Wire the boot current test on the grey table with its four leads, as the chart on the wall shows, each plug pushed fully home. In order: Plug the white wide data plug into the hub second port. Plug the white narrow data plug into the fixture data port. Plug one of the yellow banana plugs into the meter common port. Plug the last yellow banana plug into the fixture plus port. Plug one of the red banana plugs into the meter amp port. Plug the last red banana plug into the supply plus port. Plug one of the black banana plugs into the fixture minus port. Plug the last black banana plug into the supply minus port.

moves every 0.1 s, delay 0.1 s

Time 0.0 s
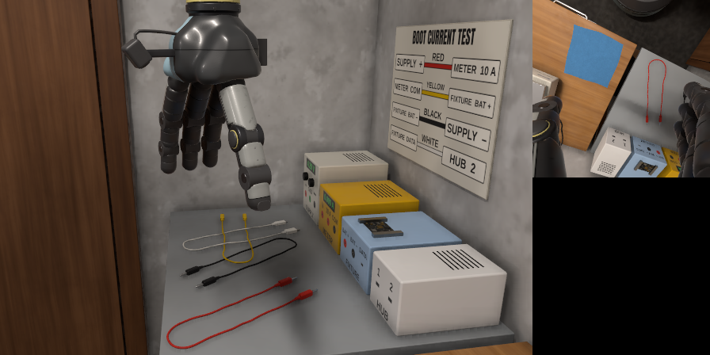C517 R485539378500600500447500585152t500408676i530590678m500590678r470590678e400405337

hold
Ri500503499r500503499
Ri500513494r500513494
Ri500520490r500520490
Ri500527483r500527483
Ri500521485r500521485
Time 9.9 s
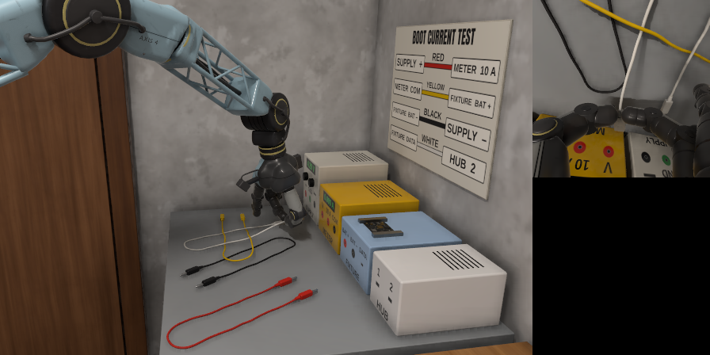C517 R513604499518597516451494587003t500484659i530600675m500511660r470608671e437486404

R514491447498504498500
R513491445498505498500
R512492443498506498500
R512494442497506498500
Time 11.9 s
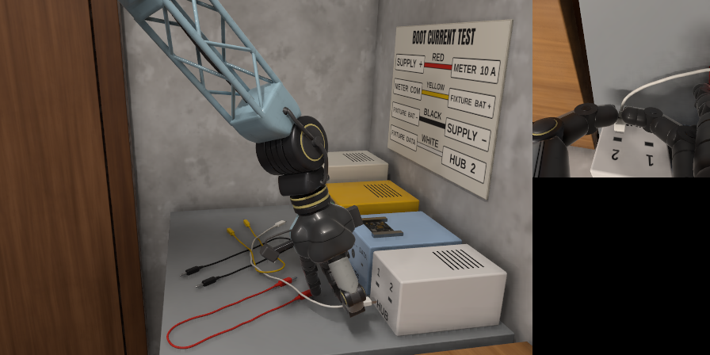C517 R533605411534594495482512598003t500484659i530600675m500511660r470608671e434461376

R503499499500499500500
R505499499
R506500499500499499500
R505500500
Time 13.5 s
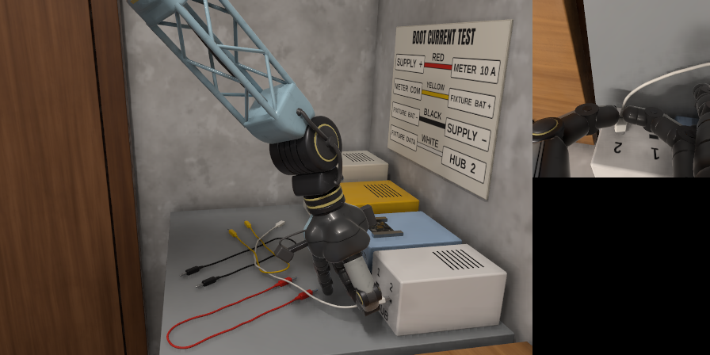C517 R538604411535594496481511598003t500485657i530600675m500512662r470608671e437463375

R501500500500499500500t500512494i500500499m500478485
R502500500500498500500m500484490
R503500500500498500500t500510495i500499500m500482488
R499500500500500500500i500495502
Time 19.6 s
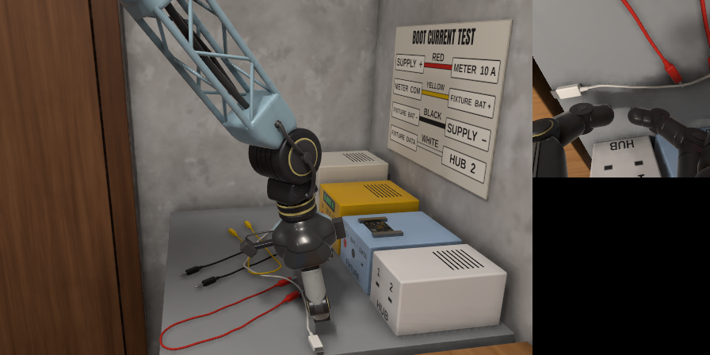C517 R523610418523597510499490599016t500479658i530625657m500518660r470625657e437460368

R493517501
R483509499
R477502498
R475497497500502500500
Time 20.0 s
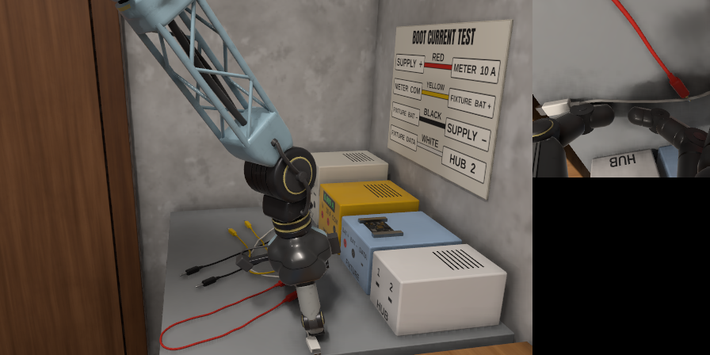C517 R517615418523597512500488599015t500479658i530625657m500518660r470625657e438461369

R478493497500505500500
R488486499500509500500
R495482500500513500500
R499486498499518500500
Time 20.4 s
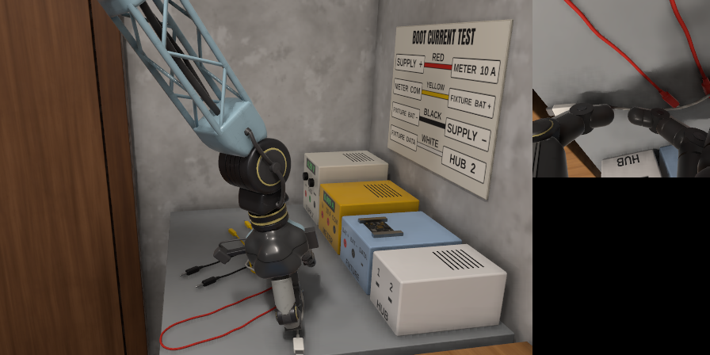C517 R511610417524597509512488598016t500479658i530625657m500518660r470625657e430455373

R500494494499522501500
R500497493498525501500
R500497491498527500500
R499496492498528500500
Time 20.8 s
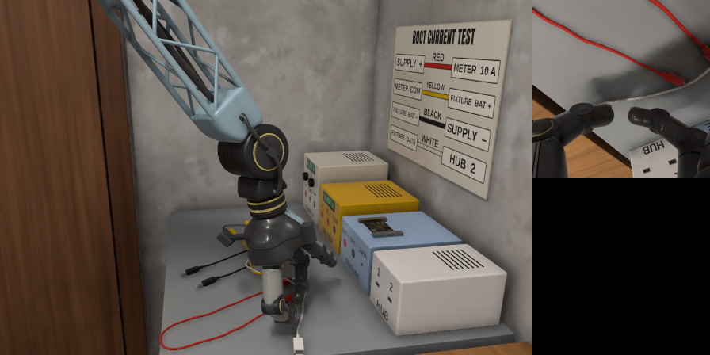C517 R511608414525597498547489588016t500479658i530625657m500518660r470625657e424455384

R500497492498529501500
R500498492498529501500
R500498492498528501500
R500497492498528501500
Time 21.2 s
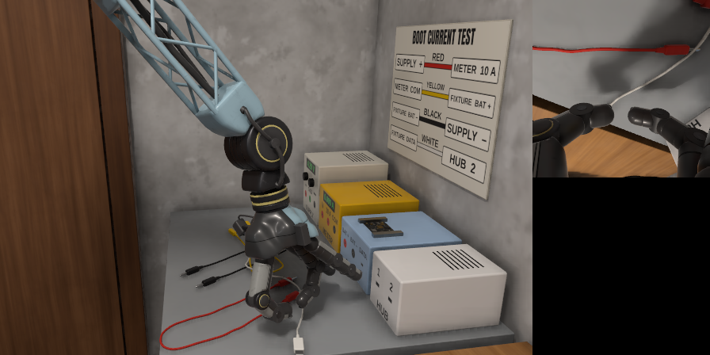C517 R511607410520597487580492560016t500479658i530625657m500518660r470625657e420458394

R500497492498528501500
R500497493499525501500
R501497494499521501500
R501498495499512500500
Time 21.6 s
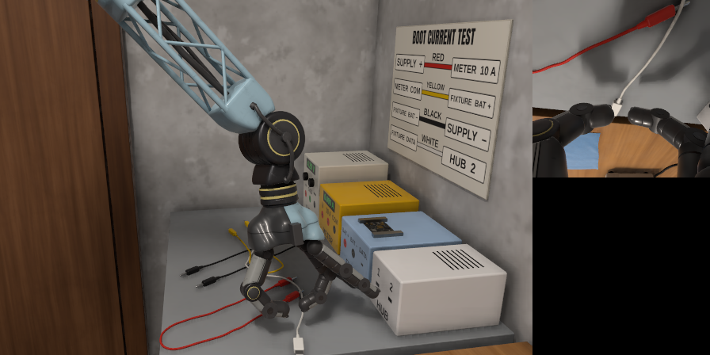C517 R511605407512597479596494526016t500479658i530625657m500518660r470625657e419461400

hold
hold
hold
R501503499500504501500
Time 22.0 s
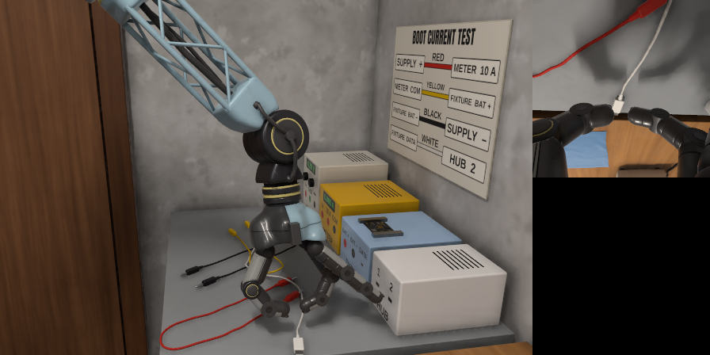C517 R511605407512597478597493523016t500479658i530625657m500518660r470625657e419462401

R502506497500509501500
R503511497500512500500
R502514497500513500500
R502516498500509500500
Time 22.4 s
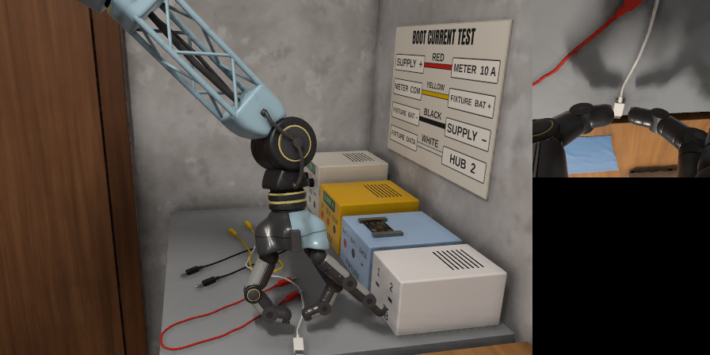C517 R512609406508597477599494509016t500479658i530625657m500518660r470625657e421465402

R502516499500504500500
R500514499
R500509500
R500505500
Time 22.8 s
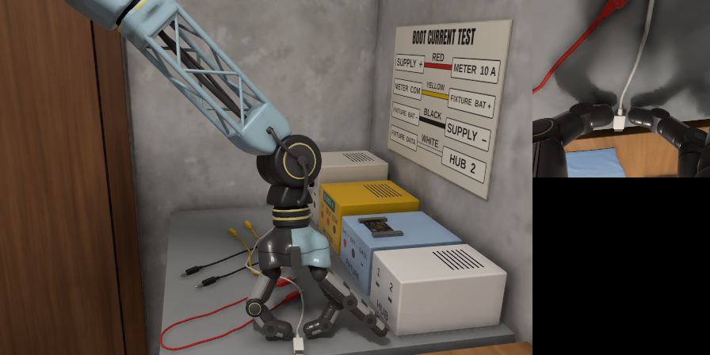C517 R512615405506597476600494503016t500479658i530625657m500518660r470625657e424471405

hold
R500501500
hold
Rt500502500m500498500
Rt500505500m500495500
hold
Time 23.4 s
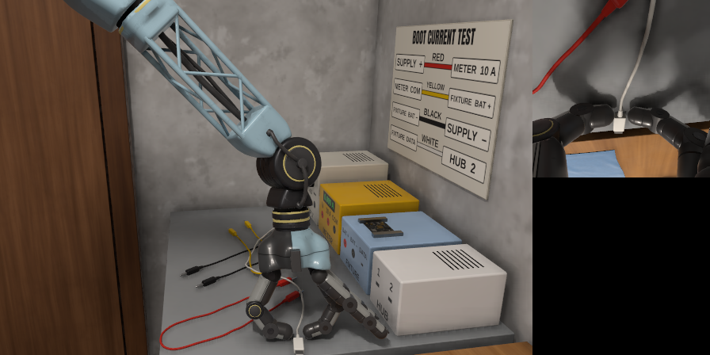C517 R512615405506597477600494503014t500480658i530625657m500517660r470625657e424471405

Rt500504500m500495500
Rt500503500m500495500
Rt500503500m500495500
Rt500499500m500499500
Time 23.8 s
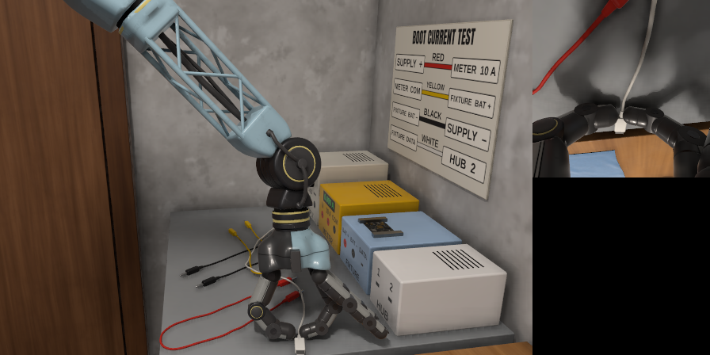C517 R512615405506597477600494503004t500484658i530625657m500512661r470625657e424471405

Rt500501498i500499501m500496497r500498501
Rt500503497i500495504m500493495r500494505
Rt500505497i500491508m500491495r500493506
Rt500503499m500494497r500492506
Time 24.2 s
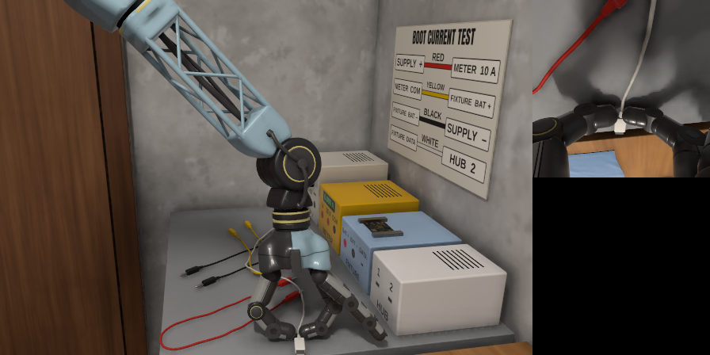C517 R512616405506597477600494503004t500484657i530620661m500511660r470620661e424471405

Rt500502499i500492506m500497498r500492506
Ri500492506m500496498r500492506
Rt500503498i500492506m500495497r500492505
Rt500504498i500492506m500494497r500492505
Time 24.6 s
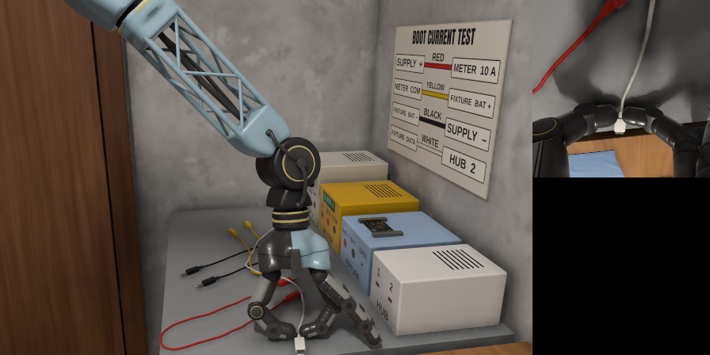C517 R512615405507597477600494503004t500484658i530616664m500511660r470610668e424470405

Rt500505497m500492495r500492505
R499498499t500507496m500489494r500492505
R500495499i500493505r500493504
R500491500t500508496m500488494
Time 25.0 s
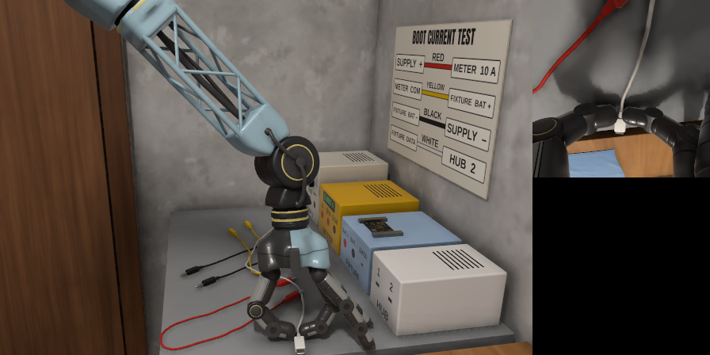C517 R512614405507597477600493503004t500484658i530612668m500511660r470601674e423470405

R500488500t500507497m500490495r500497501
R500486499t500505498i500498501m500494497r500497501
R500487499t500504498m500495497r500497501
R500492499i500498501
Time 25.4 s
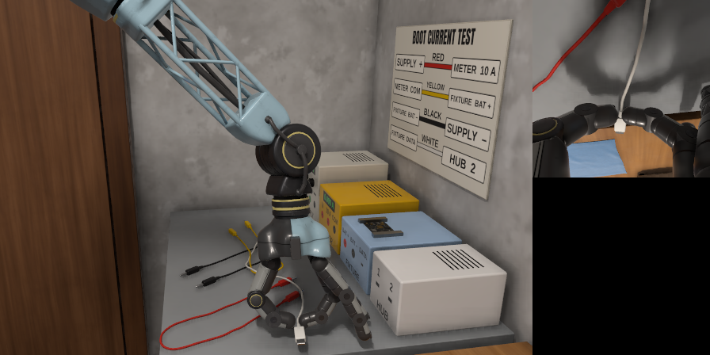C517 R512609405506597477600494503004t500484658i530607670m500511660r470596676e422467403

Ri500496502
hold
Ri500496502
R500501500501500499500i500496502
R500505501503500494500
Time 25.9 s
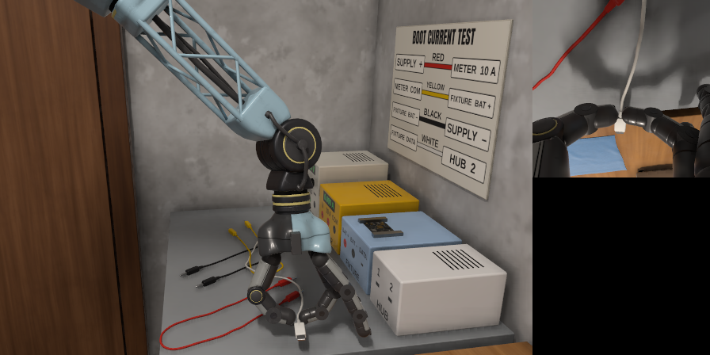C517 R512608405506597477600494503004t500484658i530603673m500511660r470595676e422466403

R499508502505500490500i500496502
R499509502505500492500m500494497
R500510500t500505497i500497501m500493497
R500509499i500497501m500494497r500499500
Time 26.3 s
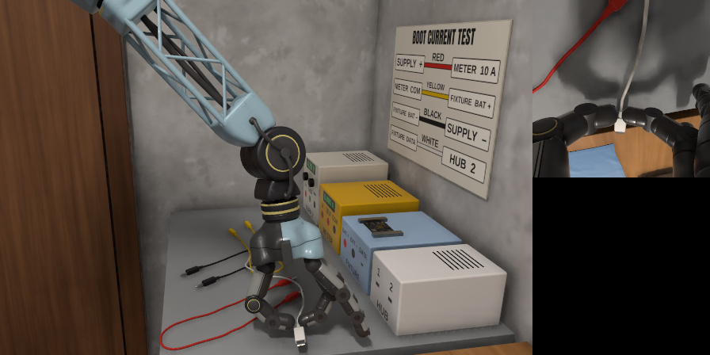C517 R512611406516597482599484502004t500484658i530599675m500511660r470595676e420464403

R499506500t500504497i500497501m500495497
hold
Rr500501500
hold
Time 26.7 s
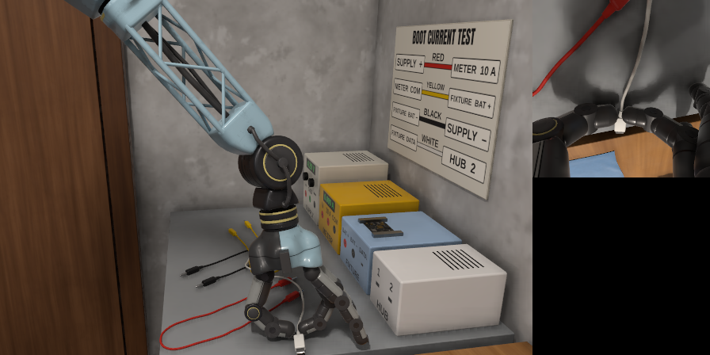C517 R512614406516597483599484502004t500484658i530595676m500511660r470594676e420465403

hold
Rt500502499m500497499
Rt500500501m500499500r500499500
Rt500499500m500501500
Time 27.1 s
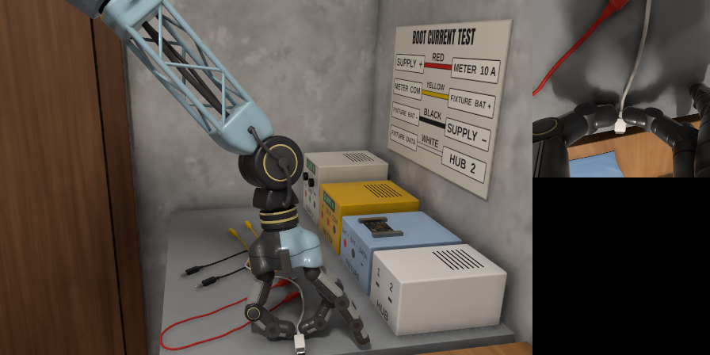C517 R512614406516597483599484502004t500484658i530595676m500511660r470595676e420465403

hold
Rt500498500i500502499m500502500r500502499
Rt500495500i500515492m500506500r500515492
Ri500520489m500507500r500520489
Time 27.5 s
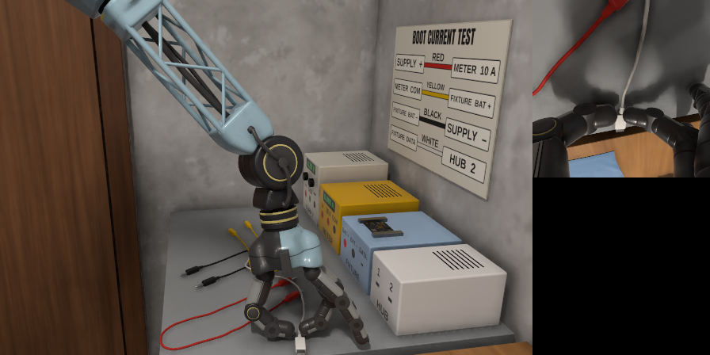C517 R512614406516597483599484502008t500482658i530600674m500514660r470599674e420465403

Rt500497500i500519488m500505500r500520488
Ri500514489r500515489
Ri500510492r500510492
R500498500r500506495
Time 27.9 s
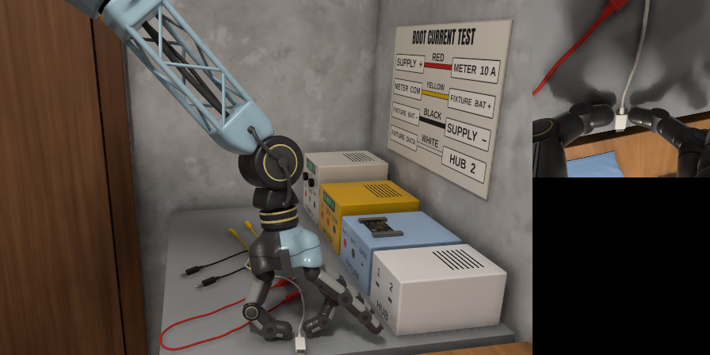C517 R512614406516597483599484502016t500479658i530621660m500518660r470621660e420465403

R501495500i500503497r500504497
R501490500498500503500
R501485500495500509500t500501500i500501499
R501484501495500510500i500505496
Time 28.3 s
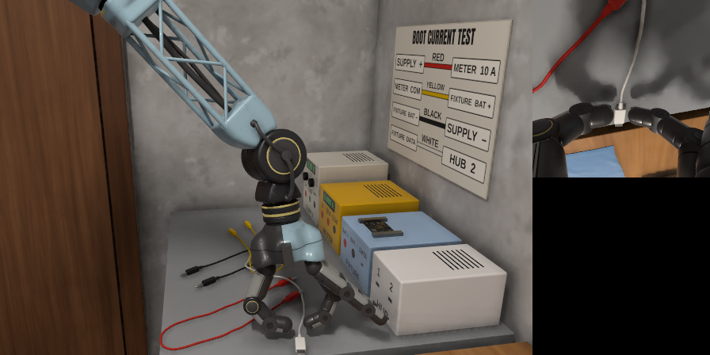C517 R512610406511597479599489503016t500479658i530620661m500518660r470625657e421465403

R500485500i500505496
R499488499
hold
hold
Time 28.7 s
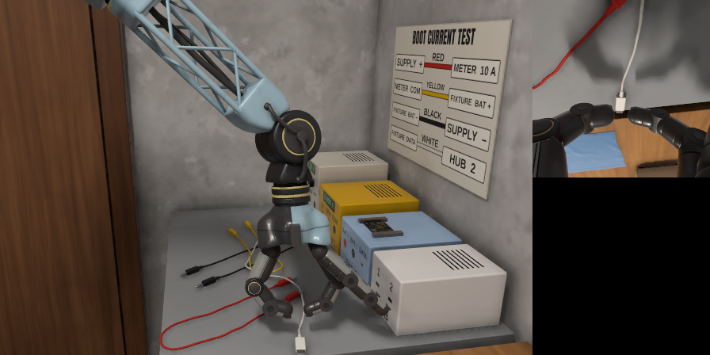C517 R512605405507597478600494503016t500479658i530624658m500518660r470625657e421464402

hold
hold
R501507502500501500500
R503515503499502500500
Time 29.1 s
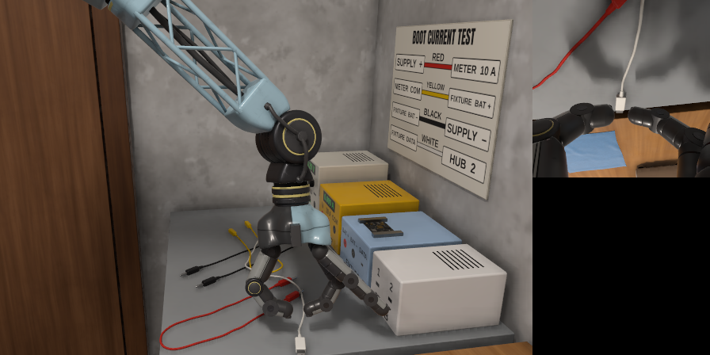C517 R512606406506597477600494502016t500479658i530623658m500518660r470625657e421465402

R503520503
R501519502
R500514500
R500510499
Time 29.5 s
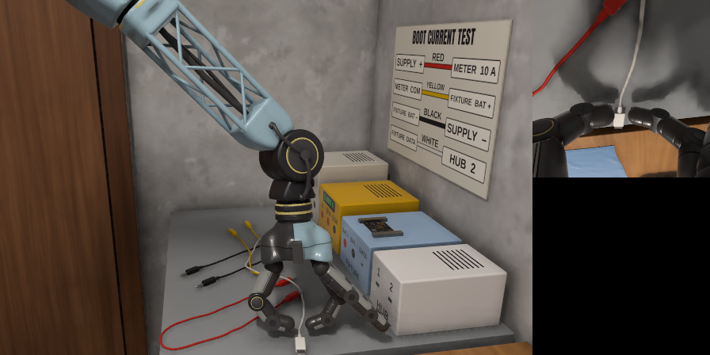C517 R513614407506597476600494501016t500480658i530623658m500518660r470625657e424471405

hold
hold
hold
R500500500
Rt500502500m500498500
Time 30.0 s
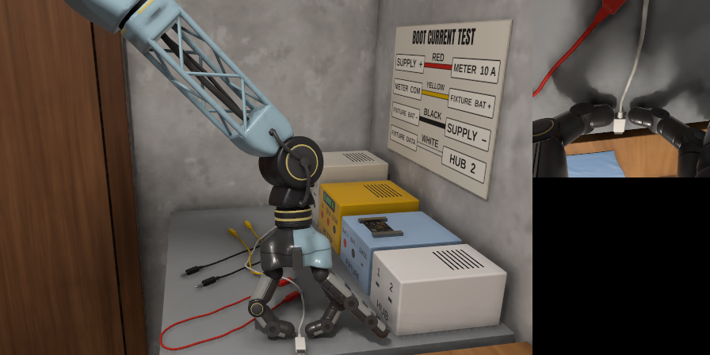C517 R513615406506597476600494501015t500480658i530623658m500518660r470625657e425471405

R500501500t500505500m500495500
Rm500495500
Rt500504500m500495500
Rt500504500m500495500
Rm500495500
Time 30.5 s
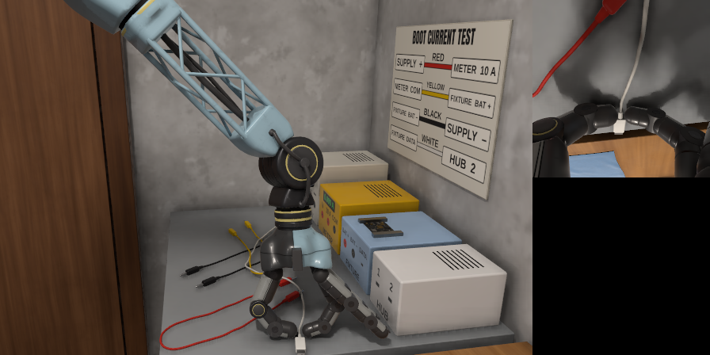C517 R513615406506597476600494501005t500484658i530623658m500513660r470625657e425471405

Rt500504500m500495500
Rt500504500
Rt500499500m500499499
Rt500501498i500500499m500495496r500499501
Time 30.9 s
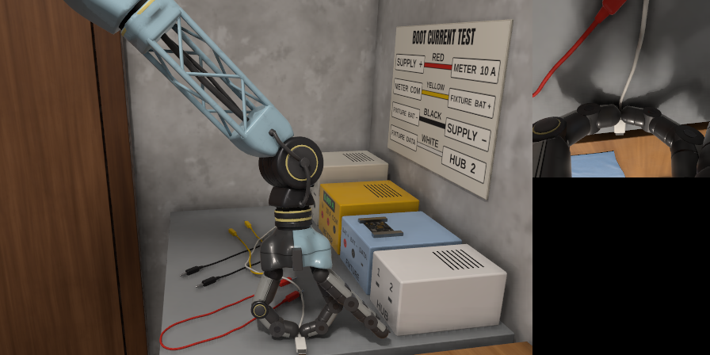C517 R513615406506597476600494501000t500487658i530623658m500509661r470625657e425471405

R500501500t500503497i500496503m500491494r500495504
Rt500505497i500493506m500490494r500491508
Ri500493505
Ri500493505r500492506
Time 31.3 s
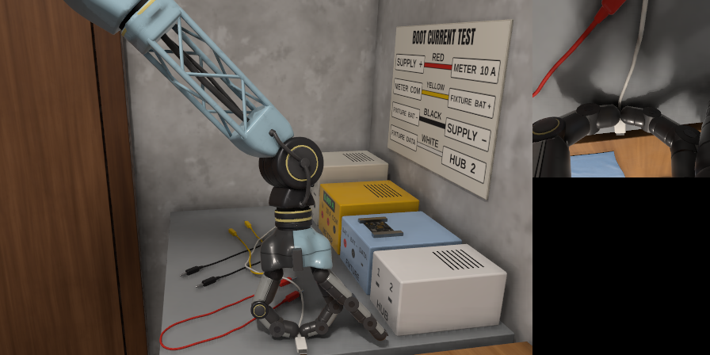C517 R513615406506597477600494501000t500487658i530617663m500509660r470618662e425471405

R500500500t500507496i500492506m500489493r500492506
R500498500i500492506m500488493r500492505e499501502
R500495500500500501500m500487493r500493505e498499501
R499491500r500495503
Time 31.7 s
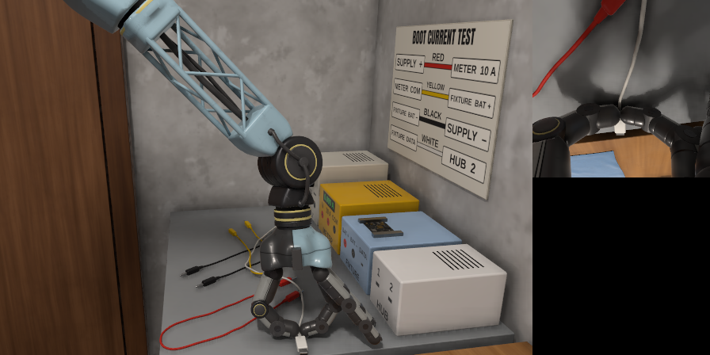C517 R513615407507597477600493501000t500487658i530613667m500509660r470609670e424471406

R500488500m500487492r500496503
R500486500t500505497i500498501m500491495r500499501
R500487500t500503498m500494496r500499500
R500492499i500498501r500502498
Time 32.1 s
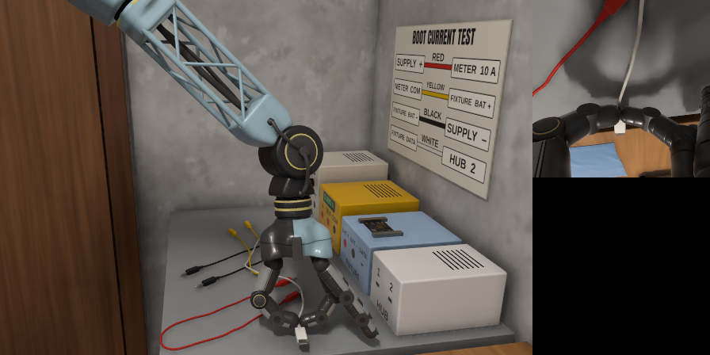C517 R513610407506597477600494501000t500486658i530608670m500509661r470606672e422468404

Ri500496502
R500500500
Ri500496502
R500499500500499500500i500496502
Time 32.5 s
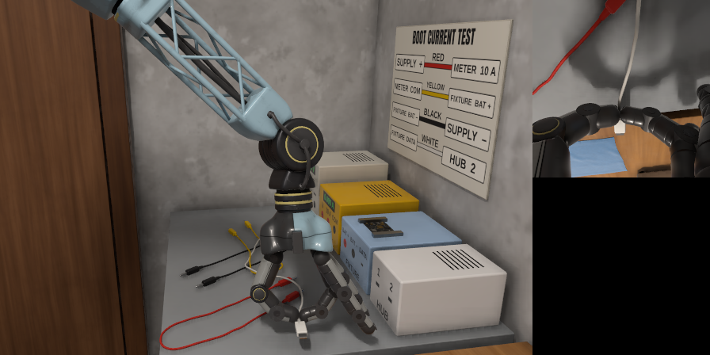C517 R513608407506597477600494501000t500486658i530603673m500508661r470602674e422468404

R501496500501495500500
R501493499502489500500i500496502
R502493499503482501500t500504498
R503494500503478501500t500505497i500497501m500492495
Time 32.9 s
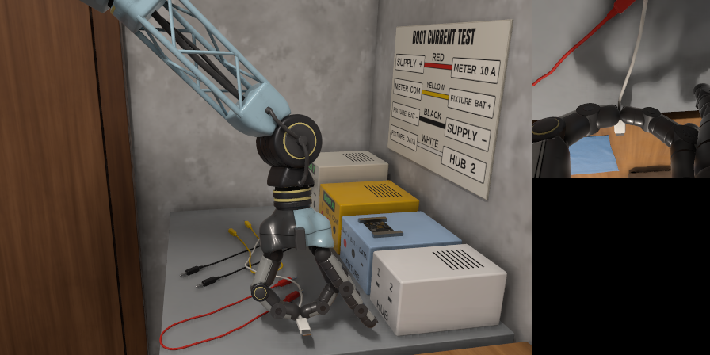C517 R513606406509598480598494517000t500486658i530599675m500508661r470602674e422464400

R504497500504476501500i500497501m500491495
R504497500504474501500t500506497i500497501m500490494
R504499499503473502500t500507496m500489493
R504499500502473502500t500508496m500487492
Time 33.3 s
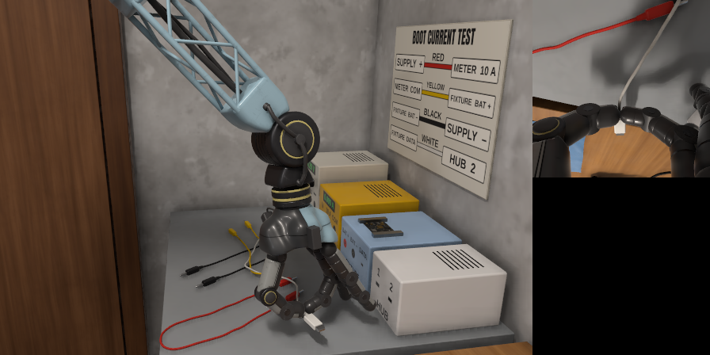C517 R515605406513599489585495553000t500486658i530595676m500508661r470602674e425459389

R504499500502473501500
R504499500501473500500
R504498500500474500500
R505498501499474499500
